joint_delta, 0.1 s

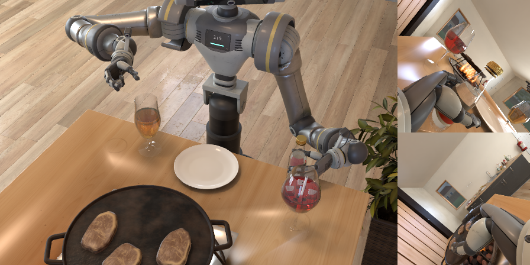R joints 81 65 -71 135 -164 46 -15, 514 -102 318, 47 88 0, 88 -47 0, 30, tips 12 10 104, 13 68 105, 5 36 62, -9 34 56, -18 33 50. L joints -6 16 51 109 105 -89 26, 360 354 70, 15 -99 -2, -99 -15 0, 69, tips 13 1 105, 18 -80 105, 3 -81 105, -10 -81 102, -23 -81 89. Torso joints 381. Camera 1442 545 1069, -69 -32 -64, -42 91 0

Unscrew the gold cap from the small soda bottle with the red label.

R501500500500501500499501t500499500i500500500m500500499r500500499l500500500 L503483493518486503506493t500496500i500506500m500505500r500505500l500504502
